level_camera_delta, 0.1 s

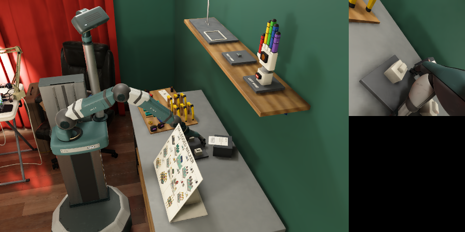R 123 1248 1428, 6 99 -15, 95 -1 32, 96, tips 15 -17 120, 21 111 122, 4 112 123. Base. Camera 1258, 0 58 81, 100 0 0

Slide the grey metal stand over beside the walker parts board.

R499504499500500502500t500499499i500500500m500492502 B500500500
